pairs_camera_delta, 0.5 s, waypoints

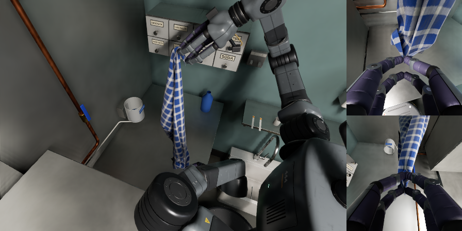R 44 -212 602, -70 32 64, -22 75 -62, 0, tips 22 -5 177, 22 8 178, -22 9 176, -22 -10 177. L 82 289 899, -63 5 78, 59 -62 52, 0, tips 22 7 177, 22 -11 178, -22 -6 176, -22 6 176. Camera 1078, 1 -64 -77

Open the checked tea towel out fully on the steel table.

R: position x=+45 y=-44 z=+45 rotation rx=+16.2 ry=+1.3 rz=-7.6 grip=+1 thumb thumb_x=+0 thumb_y=+27 thumb_z=-16 index index_x=+0 index_y=-40 index_z=-25 middle middle_x=+0 middle_y=-36 middle_z=-21 ring ring_x=+0 ring_y=+37 ring_z=-22 | L: position x=-21 y=-88 z=-151 rotation rx=-1.2 ry=-6.4 rz=-11.5 thumb thumb_x=+0 thumb_y=-28 thumb_z=-16 index index_x=+0 index_y=+40 index_z=-24 middle middle_x=+0 middle_y=+34 middle_z=-22 ring ring_x=+0 ring_y=-34 ring_z=-22
